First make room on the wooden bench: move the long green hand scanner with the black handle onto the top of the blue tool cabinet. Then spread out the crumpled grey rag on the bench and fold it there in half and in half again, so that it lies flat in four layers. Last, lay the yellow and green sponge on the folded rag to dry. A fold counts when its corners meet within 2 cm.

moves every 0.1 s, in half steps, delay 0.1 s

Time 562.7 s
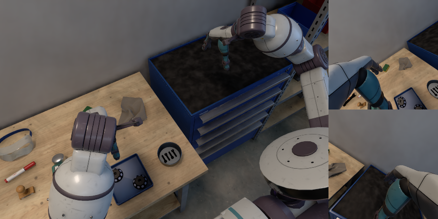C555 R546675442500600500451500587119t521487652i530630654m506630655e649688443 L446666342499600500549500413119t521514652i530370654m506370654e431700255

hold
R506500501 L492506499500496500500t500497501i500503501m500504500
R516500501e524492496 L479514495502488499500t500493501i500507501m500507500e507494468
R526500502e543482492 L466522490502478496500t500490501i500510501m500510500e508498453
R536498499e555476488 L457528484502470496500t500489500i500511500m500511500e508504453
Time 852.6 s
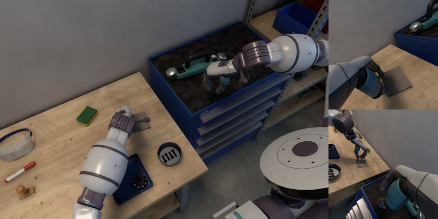C555 R545702421499600500414500551020t522538653i530578654m506578654e676678436 L448742402506600507536505407012t525454654i530416655m506427655e431698260

L446472458490504510500e505492472
L451480461492504506500e505492472
L464488474493504505500
L482496488
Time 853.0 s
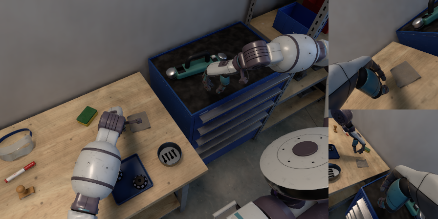C555 R545702421499600500414499551020t522538653i530578654m506578654e676678436 L438736394501600501533501406012t525454654i530416655m506427655e431697255

hold
hold
hold
L482498510500508500500t497507499i500507500m500496500
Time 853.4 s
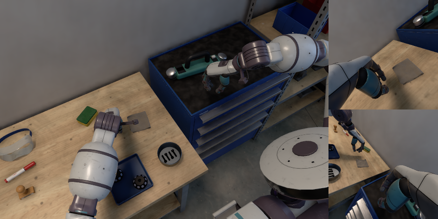C555 R545702421499600500414500551020t522538653i530578654m506578654e676678436 L436736393500600500532500405012t525454654i530416655m506427655e431697255

L463498521500518500500t497510499i500504500m500493500
L447500532500526500500t497513500i500499500m500490500
L436500540500532500500t498512500i500493500m500489500
L429498545500534500500t499512500i500490500m500489500
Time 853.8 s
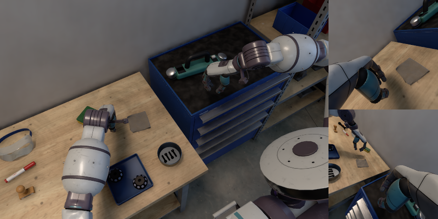C555 R545702421499600500414499551020t522538653i530578654m506578654e676678436 L426735399500600500514500401029t522466653i530417655m506417655e430697261

L428498543501536502500t500512500i500489500m500489500e497492558
L428498543503536500500t500512500i500489500m500489500
L428496543503536500500t500512500i500489500m500489500
L427496546500536500500t500511500i500489500m500489500
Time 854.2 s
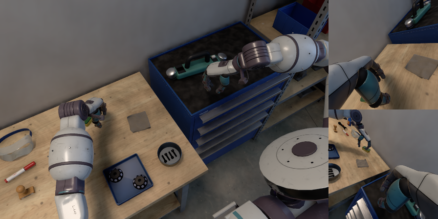C555 R545702421499600500414499551020t522538653i530578654m506578654e676678436 L410734409501600501486501401057t521481653i530404655m506403655e430697276

L426498545498536501500t500511500i500488500m500489500
L431498544500534503500t500511500i500488500m500488500
L437498539500532503500t500512500i500489500m500488500e519496607
L450498530500524503500t500512500i500489500m500489500e520492594
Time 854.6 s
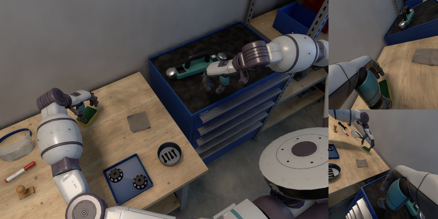C555 R545702421500600500414500551020t522538653i530578654m506578654e676678436 L396734419501600501461501408085t521494653i530389655m506389655e432698299

L466500521500516503500t500512500i500489500m500489500e518496571
L482500510500508503500t500511500i500489500m500489500e511496536
Lt501509499i500491499m500490499
hold
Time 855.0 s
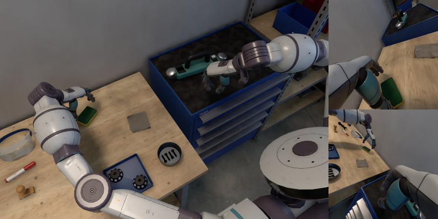C555 R545702421499600500414500551020t522538653i530578654m506578654e676678436 L391734422501600501454501411114t521509653i530375655m506375655e435697308

L499500498498500501500m500497500
Lt500501500
hold
L500504500
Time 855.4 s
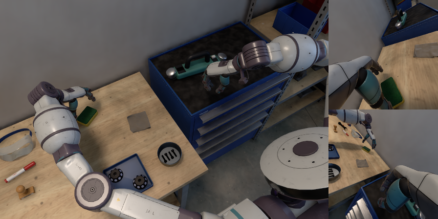C555 R545702421499600500414500551020t522538653i530578654m506578654e676678436 L391734422500600500454500411119t522512653i530373654m506372655e435697309

L500522500
L499544498
L497554500
L497550500
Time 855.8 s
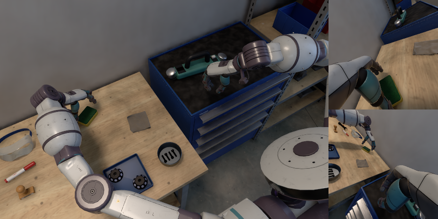C555 R545702421499600500414499551020t522538653i530578654m506578654e676678436 L391741421500600500454500411118t522511653i530373654m506372655e434701308

L500542500
L502536499
L503522500
hold
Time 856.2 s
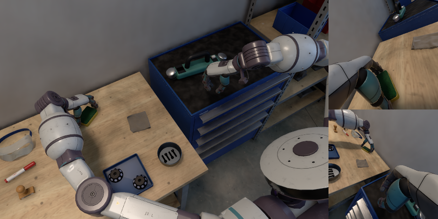C555 R545702421499600500414499551020t522538653i530578654m506578654e676678436 L391749421500600500454500411118t522511653i530373654m506372655e434705307

hold
L500498500
Lt500499501i499504501m500502500
Lt500495501i499508501m500505500
Lt500492501i500511501m500508500
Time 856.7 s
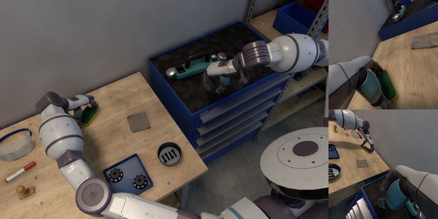C555 R545702421499600500414499551020t522538653i530578654m506578654e676678436 L391749421500600500454500411116t522510653i530375654m506373655e434704307

Lt500490500i500511500m500510500
L500500500t499490500i500510500m500511500
Lt499491499i500503499m500511500
Lt500496500i500503500m500505500
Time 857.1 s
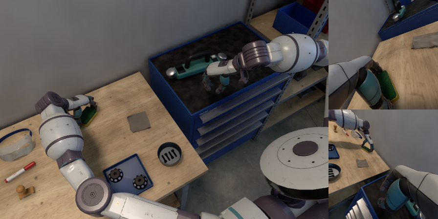C555 R545702421499600500414500551020t522538653i530578654m506578654e676678436 L391749421500600500454500411092t521499654i530388655m506385654e434704307

Lt500496500i500503500m500505500
Lt500494501i500504501m500502500
Lt501480500i500512500m500506499
Lt502468498i500520499m500510499
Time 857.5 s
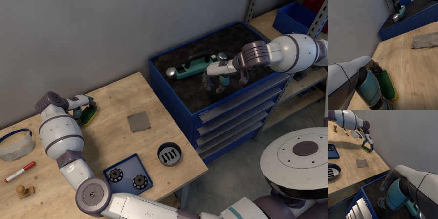C555 R545702421499600500414500551020t522538653i530578654m506578654e676678436 L391749421500600500454500411086t521496653i530390655m506389655e434705307

Lt502466497i500521499m500512499
Lt501474496i500518498m500513499
Lt500485497m500512499
L500498500t500494499i500509499m500510500
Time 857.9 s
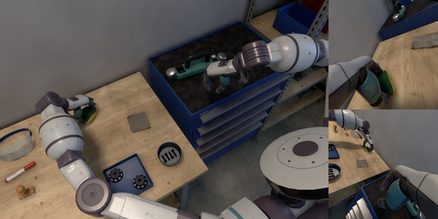C555 R545702421499600500414500551020t522538653i530578654m506578654e676678436 L391749421500600500454500411049t522472652i530405654m506400654e434705307

L500484500t500499500i500506500e500486503
L500468500t500500501i500504500e501480504
L500456500t500499500i500503500e504478502
L501452502t500498500
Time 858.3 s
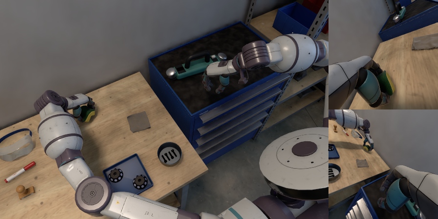C555 R545702421499600500414500551020t522538653i530578654m506578654e676678436 L391744421500600500454500411049t522476653i530408654m506405654e434701307

L500460500t500498500i500502500
L500472500i500502500
L497484500t500497500m500502500
Li500502500
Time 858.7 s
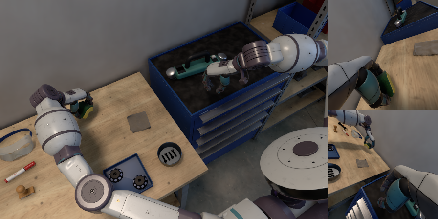C555 R545702421499600500414500551020t522538653i530578654m506578654e676678436 L391737422500600500454500411054t521480654i530406655m506405654e435698309

Lt500496500
Li500502500
L504502499
L519500499500492500500
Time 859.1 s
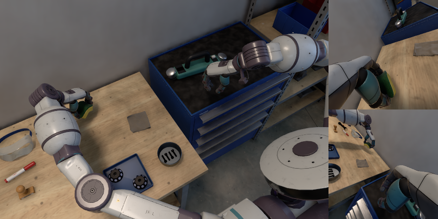C555 R545702421499600500414500551020t522538653i530578654m506578654e676678436 L391736421500600500454500411056t521482654i530405655m506405655e435698308

L537500494500484500500
L556498490500476500500t501495500
L572498488502470499500e483492414
L581498487503466500500e488486410
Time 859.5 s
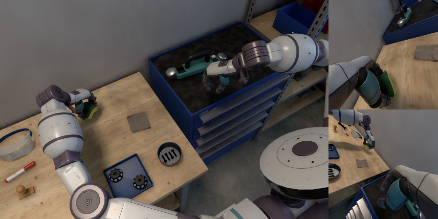C555 R545702421499600500414500551020t522538653i530578654m506578654e676678436 L400737420500600499467499406057t521483654i530405655m506405655e431698294

L583498486502466499500e490488424
L584496487502466499500t500494499e497486436
L584502487502466499500e499486450
L582498488502466499500
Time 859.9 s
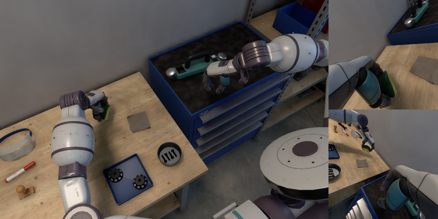C555 R545702421499600500414500551020t522538653i530578654m506578654e676678436 L418736417499600500493500400058t521483654i530405655m506405655e430694280

L580498488500466497500
L580498488500466497500
L580500488500468497500
L569502490500474500500
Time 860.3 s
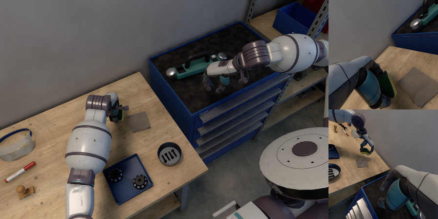C555 R545702421499600500414500551020t522538653i530578654m506578654e676678436 L435736414500600500519500402058t521483653i530405655m506405655e430692274

L554506494500480500500
L544512493499490498500e501492502
L539516492e501494502
L535516495e500498500
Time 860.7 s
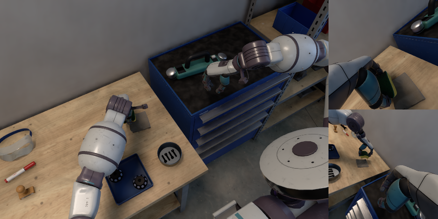C555 R545702421499600500414500551020t522538653i530578654m506578654e676678436 L447738412500600500531500405058t521483653i530405655m506405655e431691274

L529516496
L516510498
L506504498
hold
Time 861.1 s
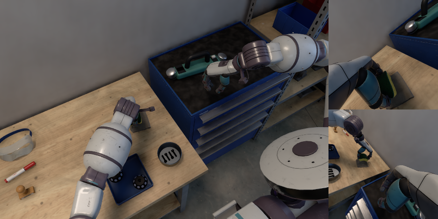C555 R545702421499600500414500551020t522538653i530578654m506578654e676678436 L452741412500600500530500405058t521483653i530405655m506405655e431691275

hold
L500514500500498500500
L501526502
L498528501
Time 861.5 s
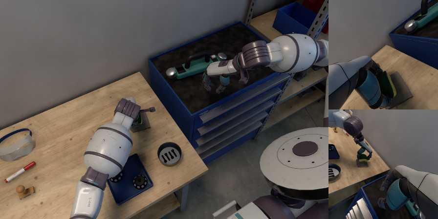C555 R545702421499600500414499551020t522538653i530578654m506578654e676678436 L452743412500600500531500405058t521483653i530405655m506405655e430692275

L498522501
L500518500
L502514499
L500510500
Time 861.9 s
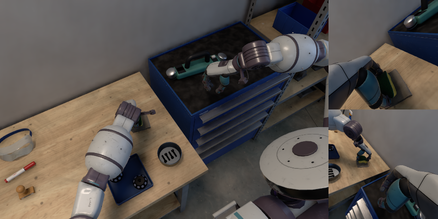C555 R545702421499600500414500551020t522538653i530578654m506578654e676678436 L452747412500600500531500405058t521483653i530405655m506405655e430694275

L500504500
hold
hold
Lt500497500i500500501m500499500
Lt500510502i500488502m500486501
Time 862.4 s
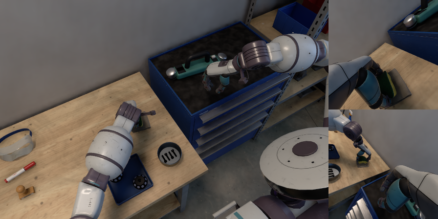C555 R545702421499600500414500551020t522538653i530578654m506578654e676678436 L452748412500600500531500405059t521484653i530404655m506404655e430694275

Lt501520501i500475501m500474501
Lt501521500i500473499m500474500
Lt501520497i500481497m500477498
Lt500511497i500490497m500489498
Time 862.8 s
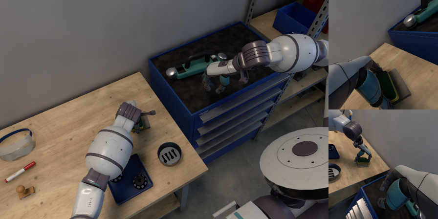C555 R545702421499600500414500551020t522538653i530578654m506578654e676678436 L452748412500600500531500405113t522508654i530375655m506375655e430694275

Lt500504499i500497499m500497499
hold
hold
hold
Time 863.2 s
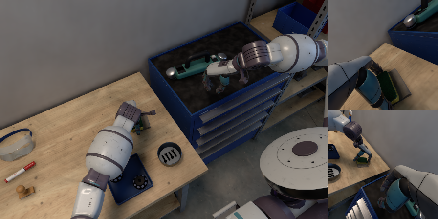C555 R545702421499600500414500551020t522538653i530578654m506578654e676678436 L452748412500600500531500405119t522512652i530374655m506371654e430694275

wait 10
L500478500500508500500
L500456500500514500500e502486496
L499442498500518500500e503482493
L495440496500522500500e503484493
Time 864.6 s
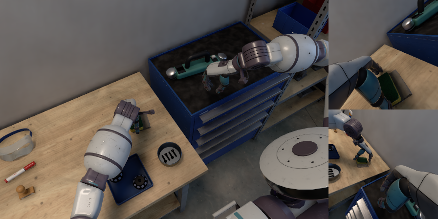C555 R545702421499600500414500551020t522538653i530578654m506578654e676678436 L452742412500600500524500403119t522512652i530374655m506372654e431692274

L480446485500526500500e501492477
L460456472500528500500
L439472455500530500500
L423482446500532500500
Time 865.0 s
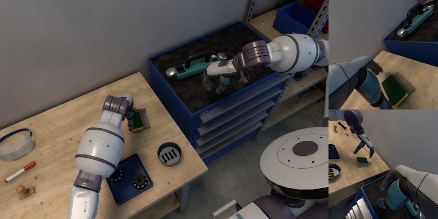C555 R545702421499600500414499551020t522538653i530578654m506578654e676678436 L446731407499600500504500400119t522512652i530374655m506372654e431692268

L415490442499532498500
L415490442499532498500e502514462
L421492443499532498500e502508472
L429492447500530500500e502504482
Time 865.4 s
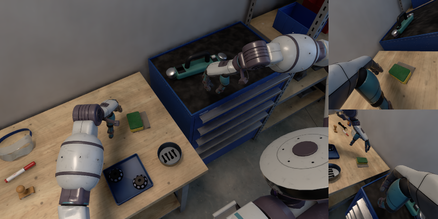C555 R545702421499600500414499551020t522538653i530578654m506578654e676678436 L429728395500600501479501402119t522512652i530374655m506372654e431696259

L442494460498522501500e500508490
L459496473497514500500e500504497
L481500487497508500500
hold
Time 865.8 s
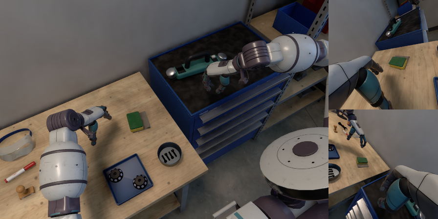C555 R545702421499600500414500551020t522538653i530578654m506578654e676678436 L418727387500600501465501406119t522512652i530374655m506372654e431697257

L500500500
L500498500
hold
hold
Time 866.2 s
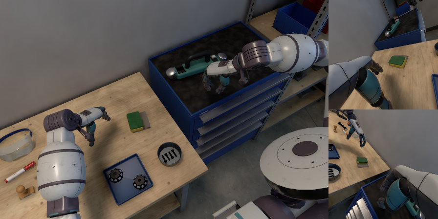C555 R545702421499600500414499551020t522538653i530578654m506578654e676678436 L417727387500600500464500407119t522512652i530374655m506372654e431697258

Lt506497501i500495498m500499500
Lt541472502i502482492m500490499
Lt569436486i505462479m500473495
Lt566403462i507455470m500453482
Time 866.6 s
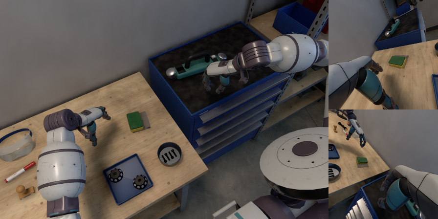C555 R545702421499600500414500551020t522538653i530578654m506578654e676678436 L417727387500600500464500407107t561488654i532359649m506360654e431697258

Lt523393442i506464471m500457479
Lt483417450
Lm501487489
Lt483485492i501500499m501496496
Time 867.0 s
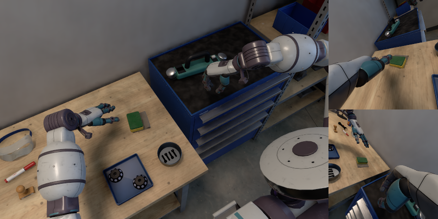C555 R545702421499600500414500551020t522538653i530578654m506578654e676678436 L418727387500600500464500407034t581377594i537327625m506317632e431697258

Lt494503507i502504503m500527517
Lt492514516i503519515m500598518
Lt484522520i503528519m501630471
Lt473524516i502522514m501600435
